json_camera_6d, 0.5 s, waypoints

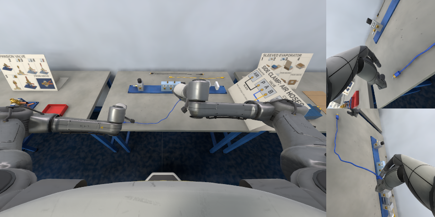R 110 -57 641, 31 30 90, -69 -58 43, 0, tips 18 40 122, 19 64 123, 7 49 68, -11 47 60. L -293 52 749, -42 53 74, -3 80 -60, 14, tips 16 -29 122, 18 -72 124, 7 -47 80, -11 -43 71. Base. Head 0 53. Camera 714, 0 -60 -80
{"right": {"position": [0.110, -0.057, 0.641], "rotation": [-0.655, 0.755, -0.030, -0.691, -0.582, 0.429], "gripper": 0.000, "thumb": [0.018, 0.040, 0.122], "index": [0.019, 0.064, 0.123], "middle": [0.007, 0.049, 0.068], "ring": [-0.011, 0.047, 0.060]}, "left": {"position": [-0.293, 0.052, 0.749], "rotation": [0.905, 0.278, 0.322, -0.035, 0.803, -0.596], "gripper": 0.014, "thumb": [0.016, -0.029, 0.122], "index": [0.018, -0.072, 0.124], "middle": [0.007, -0.047, 0.080], "ring": [-0.011, -0.043, 0.071]}, "base": [0.000, 0.000, 0.000], "head": [0.000, 0.929]}

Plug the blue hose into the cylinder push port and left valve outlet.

{"right": {"position": [0.109, -0.057, 0.641], "rotation": [-0.654, 0.755, -0.030, -0.691, -0.582, 0.429], "gripper": 0.000, "thumb": [0.019, 0.055, 0.115], "index": [0.022, 0.050, 0.117], "middle": [0.007, 0.049, 0.068], "ring": [-0.011, 0.047, 0.060]}, "left": {"position": [-0.292, 0.067, 0.763], "rotation": [0.906, 0.277, 0.320, -0.036, 0.804, -0.594], "gripper": 0.014, "thumb": [0.016, -0.029, 0.122], "index": [0.017, -0.072, 0.124], "middle": [0.007, -0.047, 0.080], "ring": [-0.010, -0.043, 0.072]}, "base": [0.000, 0.000, 0.000], "head": [0.000, 0.929]}
